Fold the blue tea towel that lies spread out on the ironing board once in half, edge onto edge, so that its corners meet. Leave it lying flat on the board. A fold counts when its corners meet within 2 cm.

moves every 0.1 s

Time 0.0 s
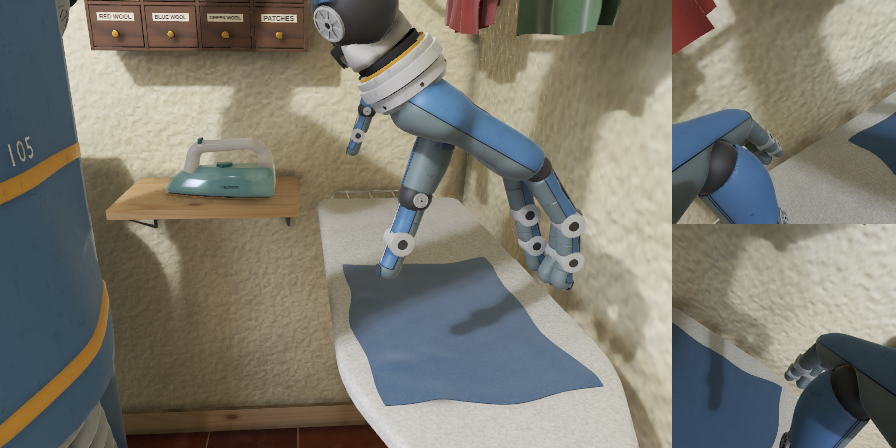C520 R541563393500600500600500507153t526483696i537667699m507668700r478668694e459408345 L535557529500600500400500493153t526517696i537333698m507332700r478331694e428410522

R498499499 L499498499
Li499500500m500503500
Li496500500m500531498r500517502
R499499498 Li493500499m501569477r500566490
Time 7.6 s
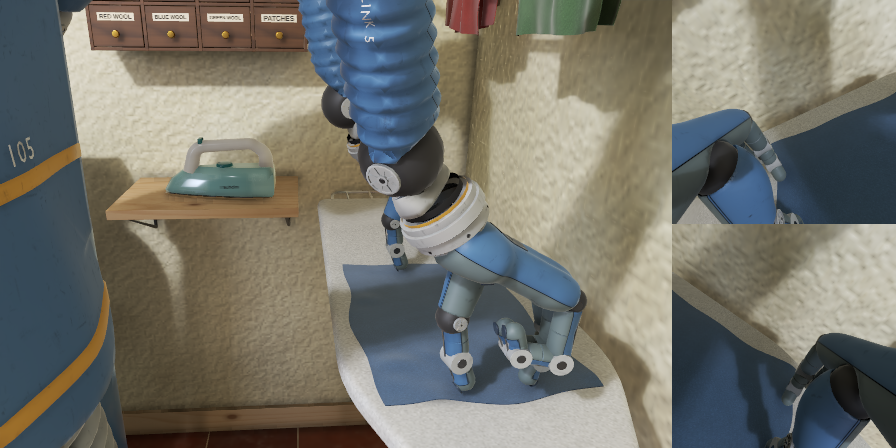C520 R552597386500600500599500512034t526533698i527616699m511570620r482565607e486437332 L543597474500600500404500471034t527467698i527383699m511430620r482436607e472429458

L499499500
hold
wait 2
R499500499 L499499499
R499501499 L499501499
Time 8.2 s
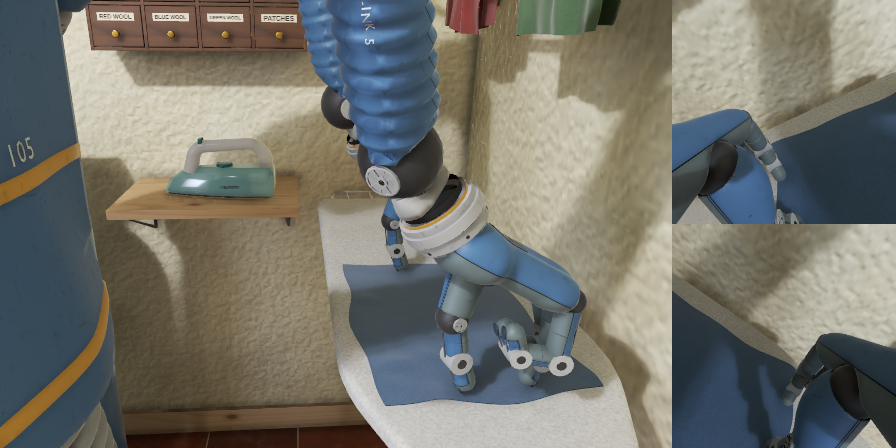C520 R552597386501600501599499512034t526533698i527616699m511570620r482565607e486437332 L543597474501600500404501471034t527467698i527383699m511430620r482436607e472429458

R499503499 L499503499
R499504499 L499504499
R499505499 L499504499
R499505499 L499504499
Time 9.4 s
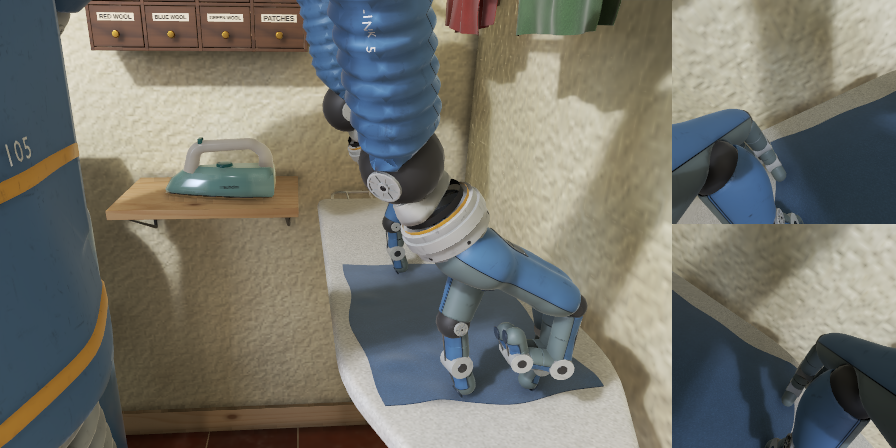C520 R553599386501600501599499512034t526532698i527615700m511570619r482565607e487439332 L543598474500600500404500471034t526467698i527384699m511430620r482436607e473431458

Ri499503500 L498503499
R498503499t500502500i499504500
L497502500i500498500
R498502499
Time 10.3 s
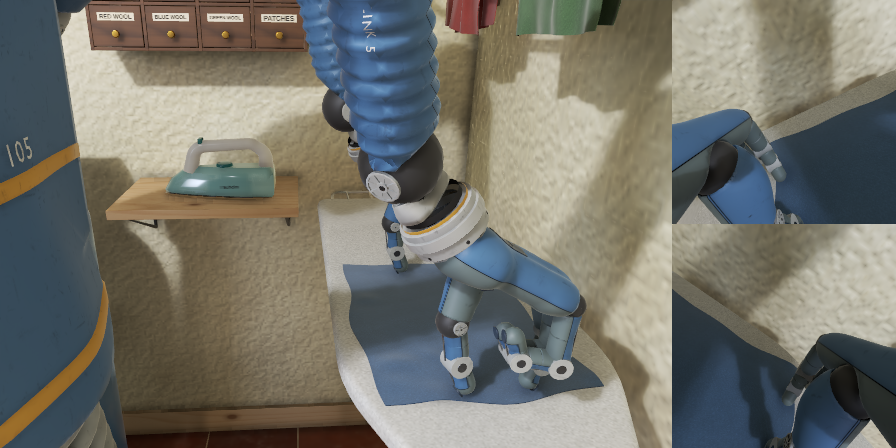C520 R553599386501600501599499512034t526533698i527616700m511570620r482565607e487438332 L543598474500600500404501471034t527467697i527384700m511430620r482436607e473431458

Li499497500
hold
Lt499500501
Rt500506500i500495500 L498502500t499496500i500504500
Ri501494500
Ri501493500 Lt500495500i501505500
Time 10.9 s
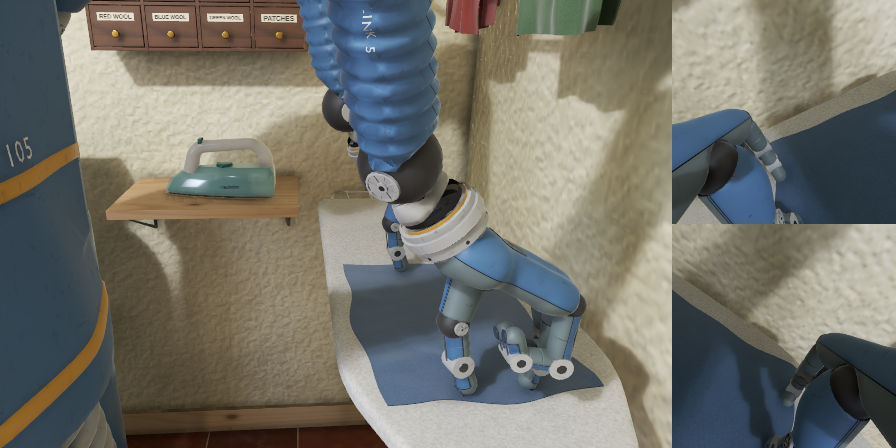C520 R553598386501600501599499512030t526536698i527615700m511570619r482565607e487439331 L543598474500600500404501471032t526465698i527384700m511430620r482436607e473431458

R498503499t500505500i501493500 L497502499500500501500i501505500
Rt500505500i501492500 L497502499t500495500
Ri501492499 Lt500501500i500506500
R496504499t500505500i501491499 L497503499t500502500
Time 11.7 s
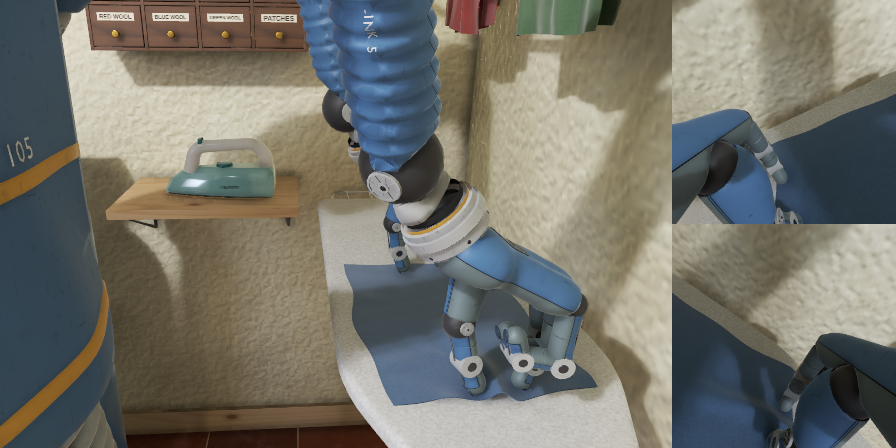C520 R553598386501600501599499512017t526544698i528605701m511570620r482565607e487438331 L544598474501600500404501471028t526464698i527390700m511430620r482436607e473431457

Rt500506499
Rt500507499 Li500505500
hold
R498503499 Li501506500
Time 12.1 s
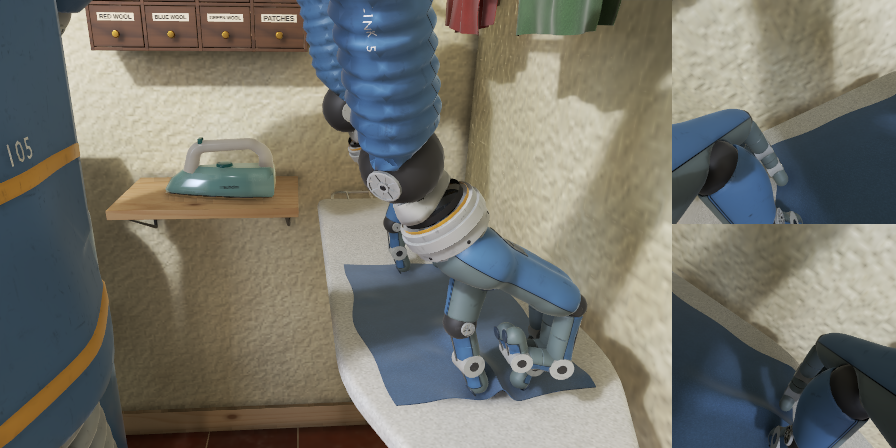C520 R553598386501600501599499512012t526549698i528605700m511570620r482565607e487438332 L544598474501600500404501471027t526464698i528393700m511430620r482436607e473431457

Rt500504500 L496504499i501507500
Rt500504500 Li501508499
Rt500504500 Li501509499
Rt500505500 Li501509499
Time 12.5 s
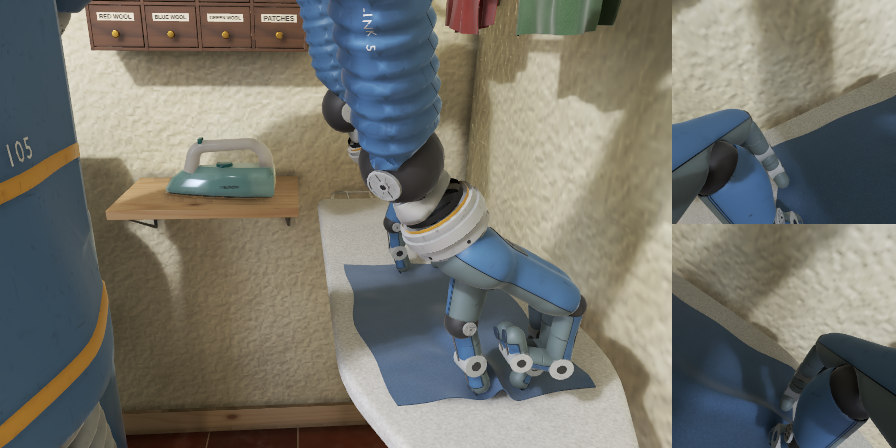C520 R553598386500600501599500512010t526551698i528605700m511570620r482565607e487438332 L544598474501600500404501471025t526465698i528398701m511430620r482436607e473431457

Rt500506500 L496503499
Rt500506499 Li501508499
Rt500508499 Li501508499
R499503498 Li501508499
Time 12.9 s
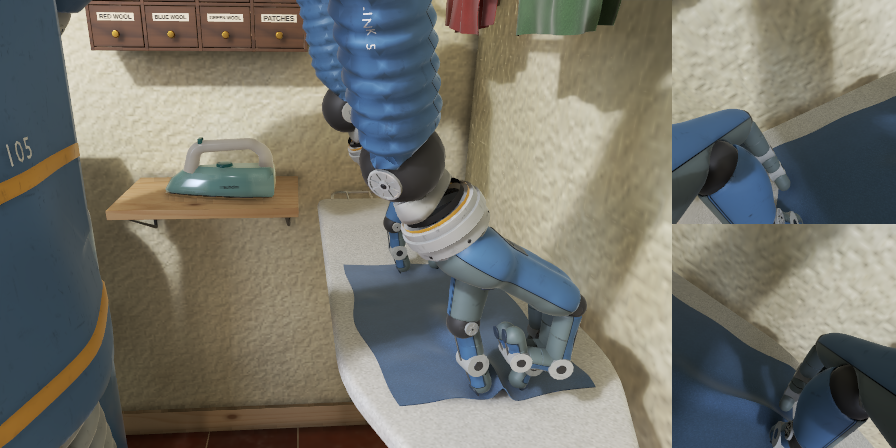C520 R552598386500600501599500512007t526554699i528605700m511570620r482565607e487438332 L544598474501600500404501471022t526465698i529402701m511430620r482436607e473431458

L496504498i501507499
R499502498t500506499 Li501507499
Rt500506499 L495503498i501507500
hold
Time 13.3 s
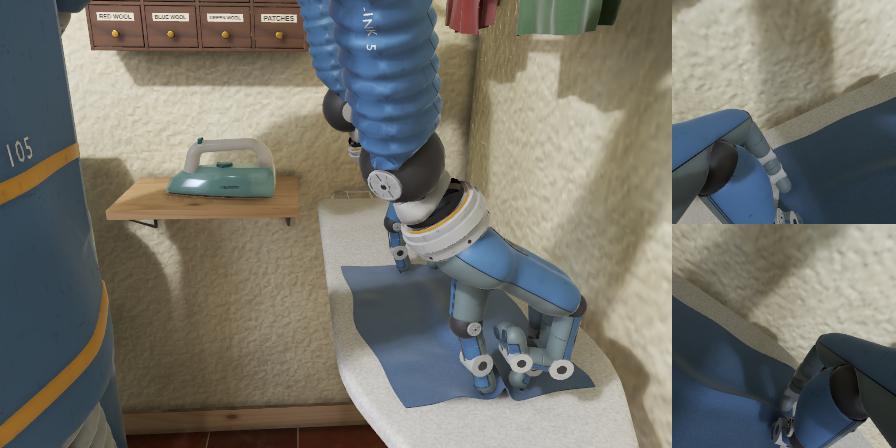C520 R553598386500600501599500512002t526559698i528604700m511570620r482565607e487438332 L544598474501600500404501471020t526465698i529406701m511430620r482436607e473431457

R498502499t500505500 Li501508499
R498503499 Li501510499
Rt500505500 Li501509499
Rt500506499 L496504499i501509498
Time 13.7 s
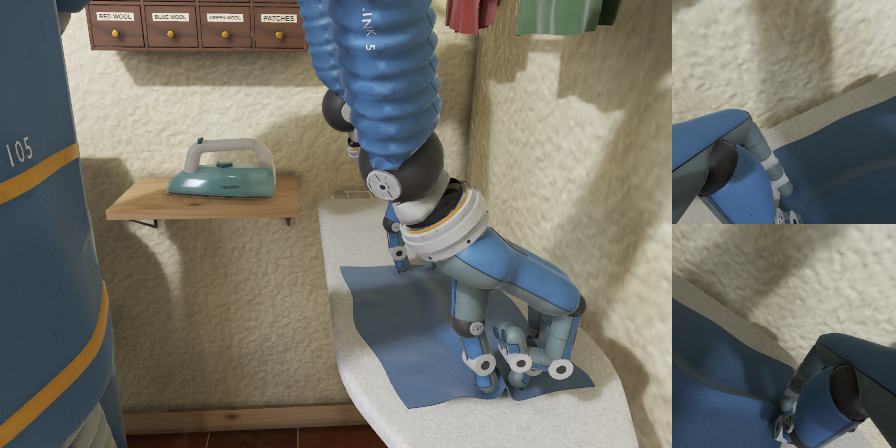C520 R552598386500600501599500512000t526562699i528604700m511570620r482565607e487438332 L544598474501600500404501471017t526465698i530413701m511430620r482436607e473431457

Rt500506499 Lt501487499i502514496m500500498r500500498
R499502498t500507499 L497503499t502477496i504521492m500501495r500500495
Lt503469493i505526489m500501495
Rt501506498i500495499r500500499 Lt502474493i504520491m500500495r500500495
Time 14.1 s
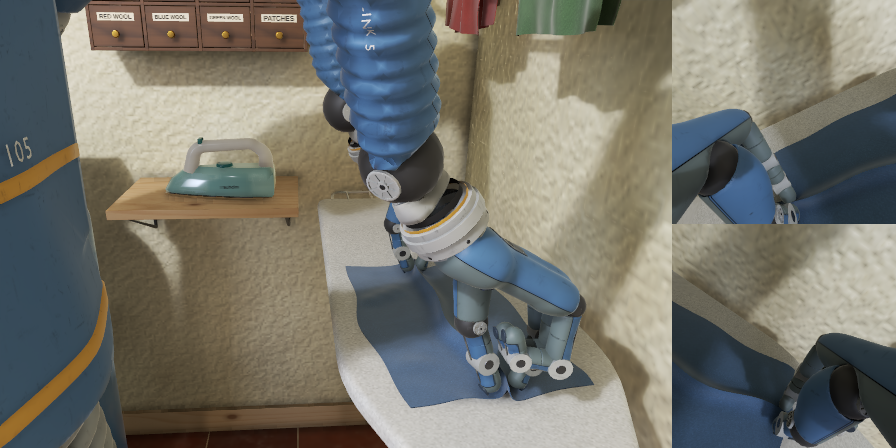C520 R552598386500600501599500512000t526567698i528604700m511570620r482565607e487438332 L543599474499600500404499471000t527452696i532428697m511431615r482436602e473431458

R499503499t502514495i502485497m500500496r500500496 Lm500500495r500500495
Rt503523491i504476493m500499495r500500495 Lm500500495r500500495
Rt502521491i503477493m500499495r500500495 Lt502476494m500500495r500499496
Ri503479493m500500495r500500495 L498502499m500500495r500499496
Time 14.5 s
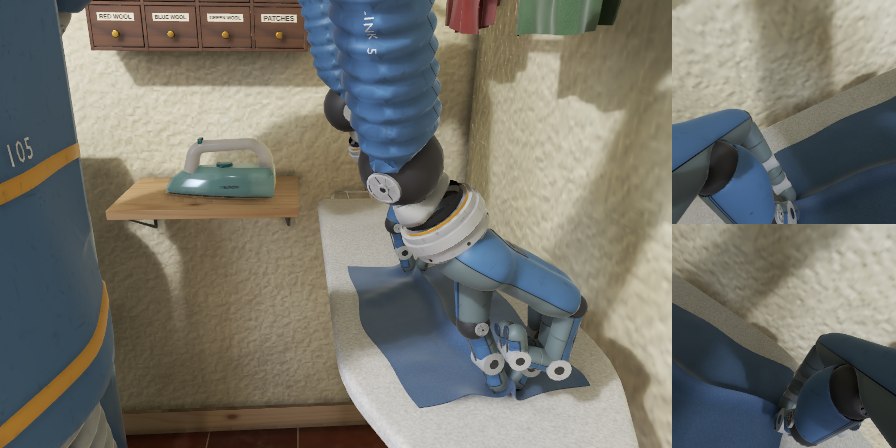C520 R553599386501600501599499512000t527573696i529598699m511569614r482565601e487439332 L543599474499600500404499471000t526451697i532427697m511430608r482435596e473431458

R497502499t502521491m500500495r500500495 Lt503475494m500500495r500499496
R497503499m500500495r500501495 Lm500500495r500499496
Rm500500495r500501496 Lm500499496r500499497
R497504499m500500495r500501496 Lt503476493m500498497r499498498
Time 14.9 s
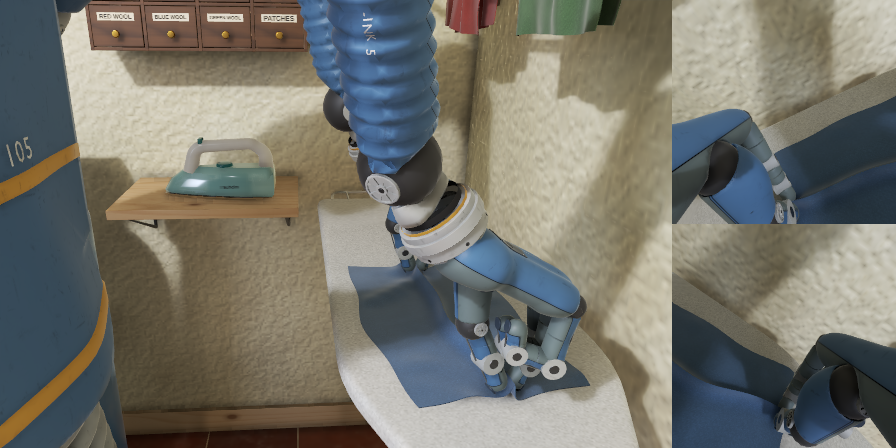C520 R553599386501600501599499512000t527573696i529598699m511570608r482566595e487439331 L543599474499600500404499471000t526450697i532426697m511430602r482433592e473431458

Rm500500495r500501496 L499502500r499498498
Rm500500495
Rm500501496r500502497 Lm500499500r500499499
Rm500502498
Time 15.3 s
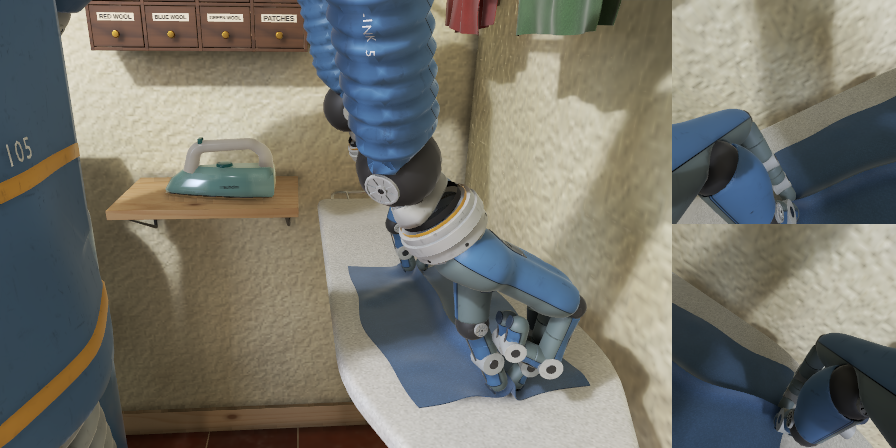C520 R553599386502600501599498512000t527573696i529598699m511570602r482568591e487439331 L543599474499600500404499471000t526450697i532426697m511428601r481431590e473431458

Rm500502499r500502499
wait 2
R496496499 L499495500500501499500
R494486499499500500500 L499486500
R490472498 L498472500501503498500
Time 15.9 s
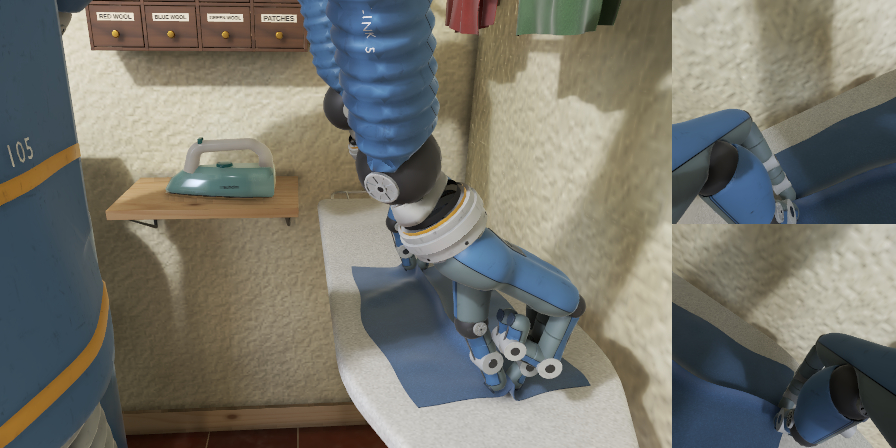C520 R552598385501600501599499512000t527573696i529598699m511572601r482569590e487438331 L543598474499600500404499472000t526449697i532427697m511428601r481431590e472430458

R485458498499500499500 L494459500501504497500
R477447496500500498500 L486447499501505497500
R469443495500500498500e468455498 L477442498500506497500
R461444494500501498500e465454495 L469442497500507497500t503476493
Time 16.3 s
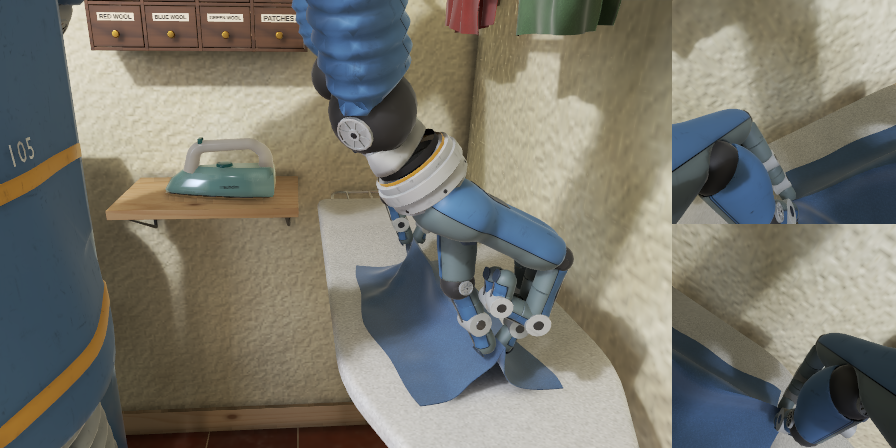C520 R546583385504600501599496512000t527573696i529598699m511572601r482569590e479426330 L540583474503600501403503477000t526449697i532426697m511428601r481431590e464419460

R456447494e463455496 L462445496500507497500
R451452494499501499500 L456450495500507497500
R448455493499500499500 L451455495500507498500
R448461493499500499500 L451461495500506498500
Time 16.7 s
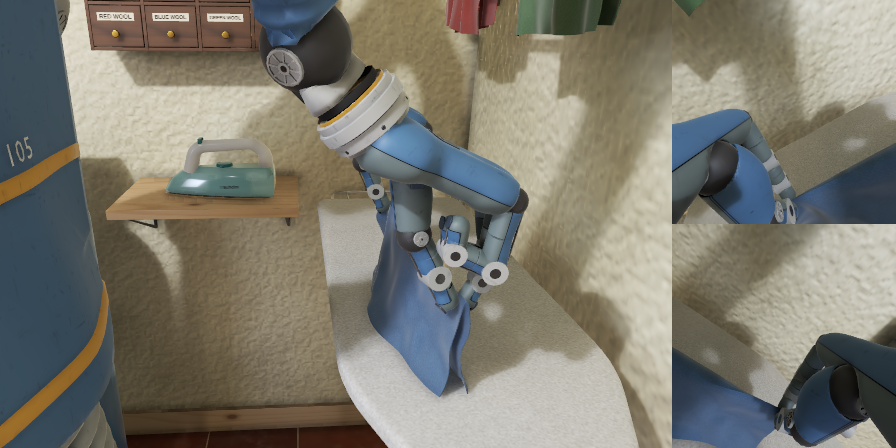C520 R533568383507600501599492511000t527573696i529598699m511572601r482569590e468413327 L528568472508600502402508484000t526448697i532425698m511428601r481431590e450405464

R450467494 L453468495500506499500
R458475494499500500500 L460475495500505499500
R468482495 L468483496t503477493
R480490496 L480489498
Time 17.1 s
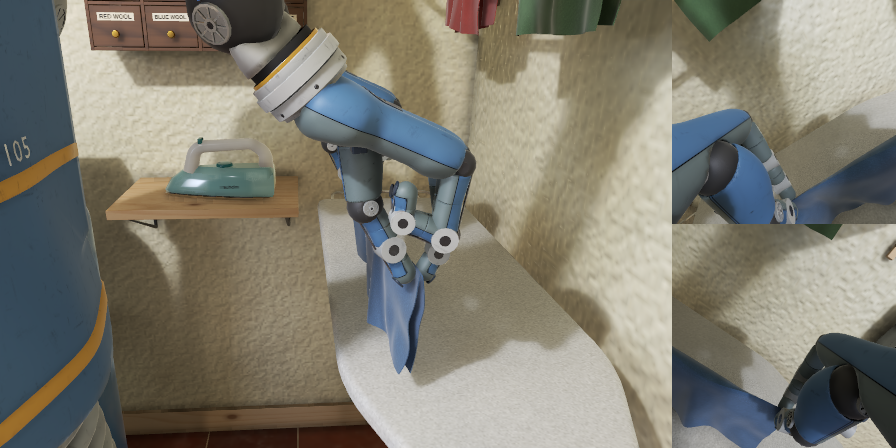C520 R521560382509600501599491511000t527573696i529598699m511572601r482569590e458404325 L516561471511599502401511488000t525448697i532425698m511428601r481431590e439397467

hold
R495498498
hold
hold
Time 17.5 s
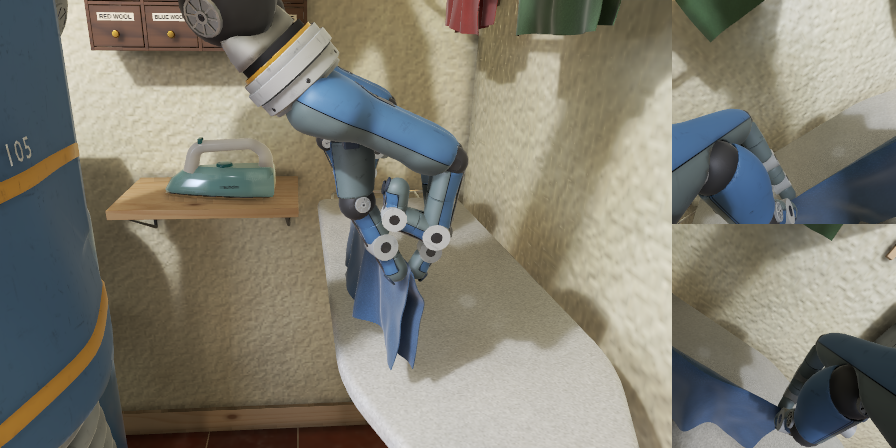C520 R519560382508600501599492511000t527573696i529598699m511572601r482569590e456402326 L515560471509600501401509489000t525448697i532425698m511428601r481431590e436396468

hold
hold
hold
L499499499
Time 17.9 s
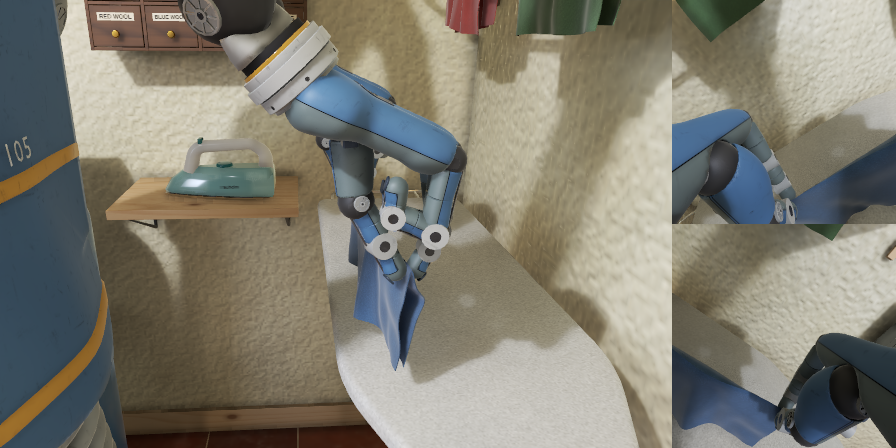C520 R519560382508600500599492511000t526574696i529598699m511572601r482569590e455402326 L515560471509600501401509489000t525447697i532425698m511428601r481431590e436396468

R499500498
hold
hold
hold
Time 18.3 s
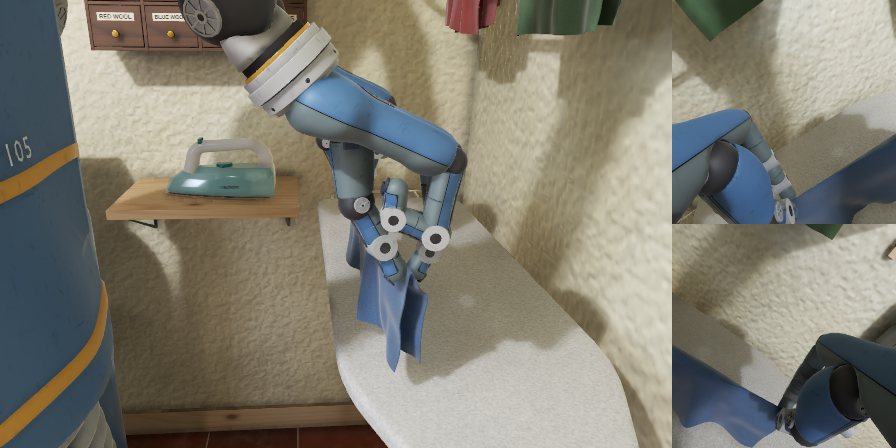C520 R519560382508600500599492511000t526574696i529598699m511572601r482569590e456402326 L515560471509600501401509489000t524447697i532425698m511428601r481431590e436396468

hold
hold
hold
hold
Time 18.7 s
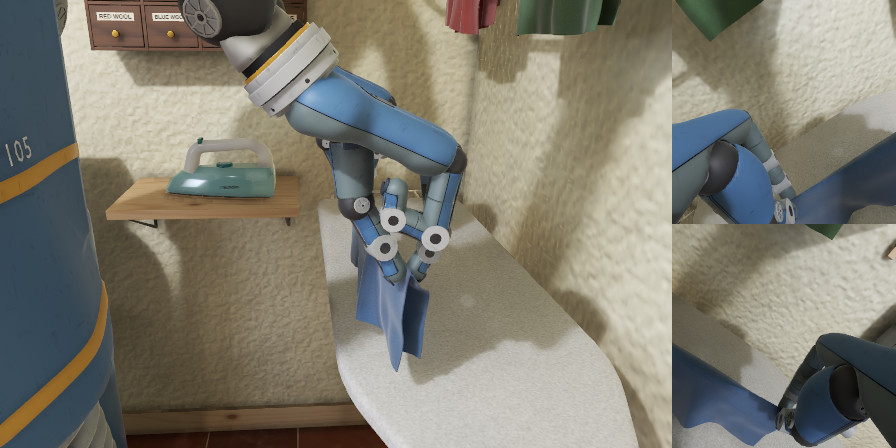C520 R519560382508600500599492511000t526574696i529598699m511572601r482569590e456402326 L515560471509600501401509489000t524447697i532425698m511428601r481431590e436396468

hold
hold
hold
R504502499500500501500 L504502500500501501500
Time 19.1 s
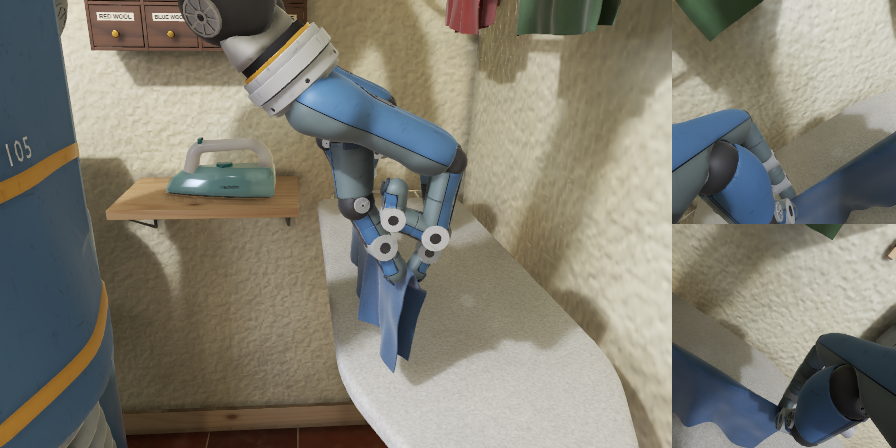C520 R519560382508600500599492511000t526574696i529598699m511572601r482569590e456402326 L515560471509600501401509489000t524447697i532425698m511428601r481431590e436396468

R510507499500500502500 L510507500500501502500
R518514500500500503500 L518514501500501503500
R526520501500500504500e524520508 L526520502500500505500
R532526501500500506500e528525512 L533525503499500506500
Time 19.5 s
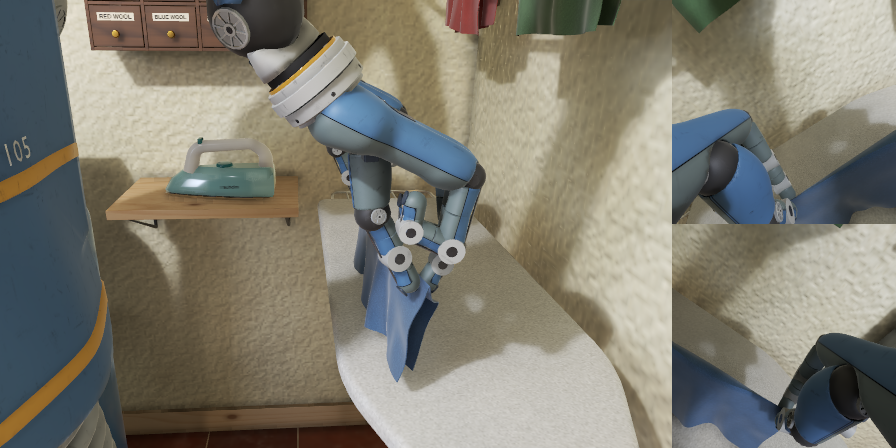C520 R524564382504600500599496511000t526574696i529598699m511572601r482569590e459405327 L520565471505600501401505490000t524447697i532425698m511428601r481431590e441399469

R537530502500501506500e530528516 L537529504499500507500
R539532502500501507500e530531520 L538532504499500507500
R539533503500501506500 L539533504500500506500
R539533502499500506500 L539533504500500506500
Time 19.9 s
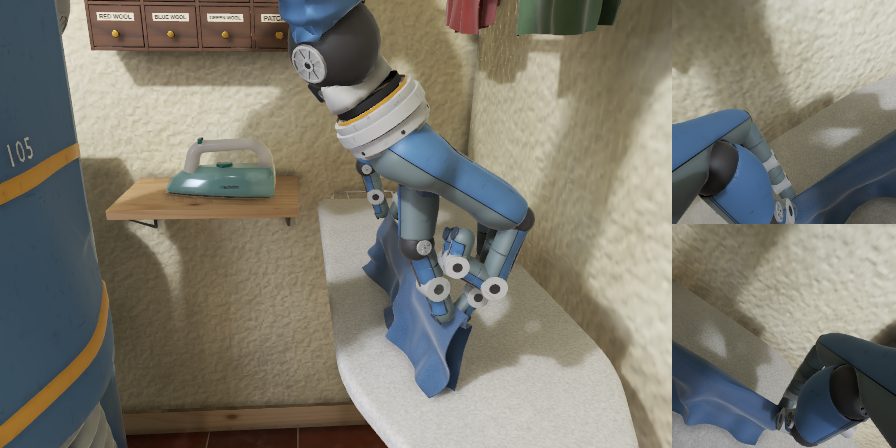C520 R535575383495600499599505511000t526574696i529598699m511572601r482569590e466412333 L531575473496600499401496490000t524447697i532425698m511428601r481431590e452407471

R539534501499500506500 L540533503500500506500
R540534501499500505500 L540533503500500506500
R540533502500501505500e516538558 L540532503500500505500
R535527502500501504500e510537559 L535527503500500504500
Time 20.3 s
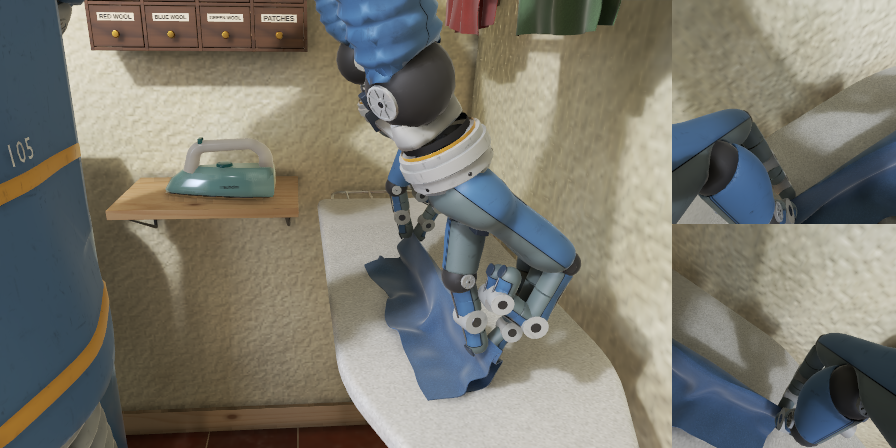C520 R546586384487599499599513511000t526574696i529598699m511572601r482569590e471421347 L542585474488599499401488490000t524447697i532425698m511428601r481431590e463418472

R530520503500500502500e514533534 L529521503500500503500
R526514504500500501500e525529493 L523516503500500502500
R524511503500500500500e534529463 L520513502500500501500
R526512501500501501500e539535451 L523513501500500502500
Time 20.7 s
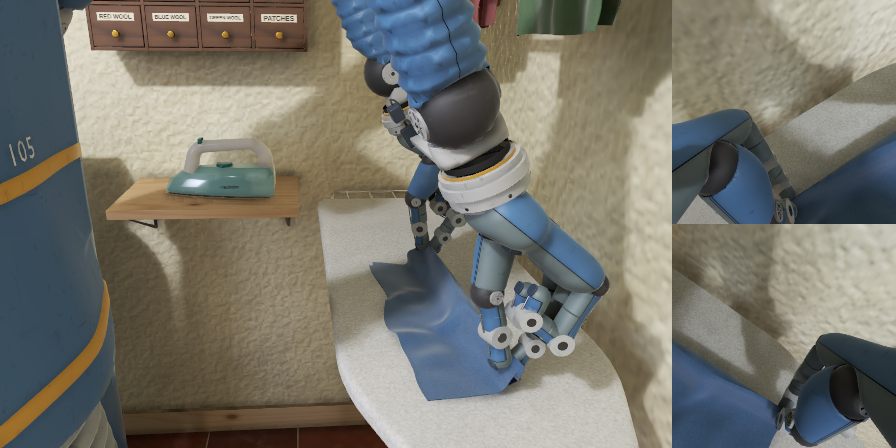C520 R554591385484599498598517511000t526574696i529598699m511572601r482569590e476428351 L550591475484599498402484490000t524447697i532425698m511428601r481431590e469425473

R528515500500500503500e540543447 L527516501500500503500
R528514501500500503500e537545451 L529514503500500503500
R526511500500500503500e531541459 L526511503500500503500
R518506499e522532472 L518505502
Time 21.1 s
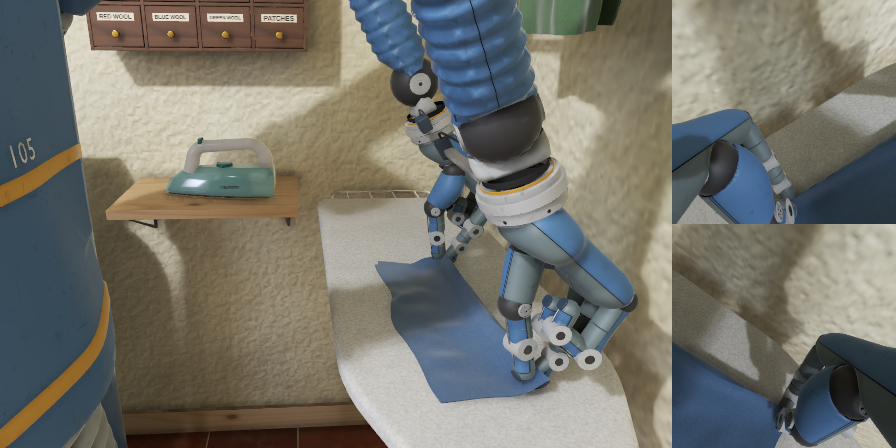C520 R562595386479598497597521510000t526574696i529598699m511572601r482569590e486439337 L558596476479598498403479490000t524447696i532425698m511428601r481431590e474433473

Re514521484
hold
hold
hold
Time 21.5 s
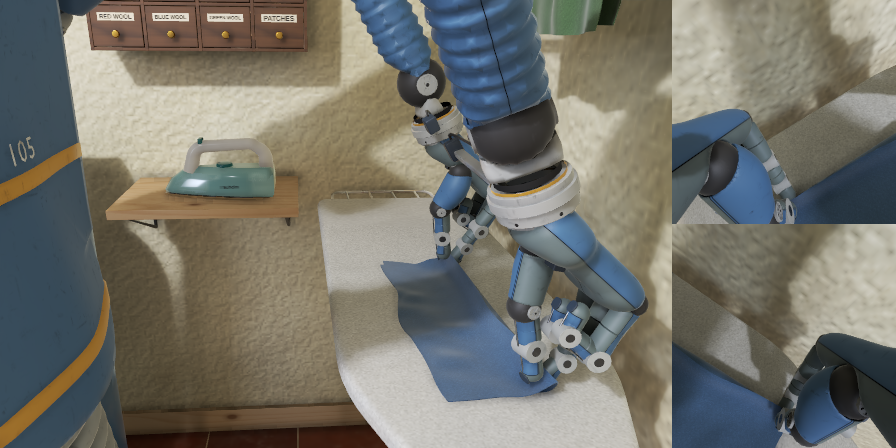C520 R564596386479598497597521510000t526574696i529598699m511572601r482569590e488441334 L559596475479598498403479490000t524447696i532425698m511428601r481431590e475435473

hold
hold
hold
hold
R499498498500500500500
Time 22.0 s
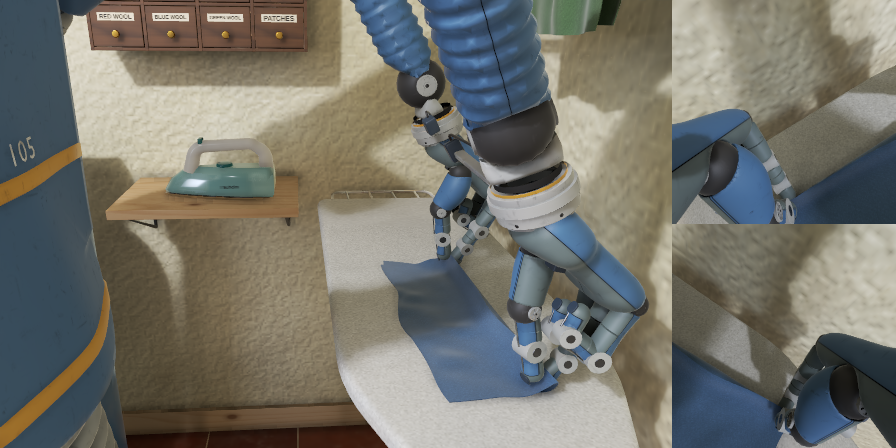C520 R564596386480598498597521510000t526574696i529598699m511572601r482569590e488441334 L559596476479598498403479490000t524447696i532425698m511428601r481431590e475435473

hold
hold
hold
R498499499
hold
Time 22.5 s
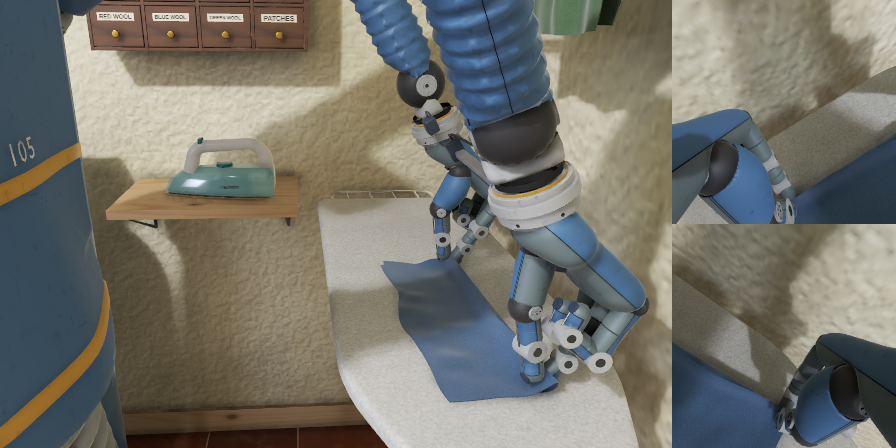C520 R564596386479598497597521511000t526574696i529598699m511572601r482569590e488441334 L559596476479598498403479490000t524447696i532425698m511428601r481431590e475435473

hold
hold
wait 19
Lt504485496i502509496m500501504r500501504
Lt503497500i498485503m500503511r500502508
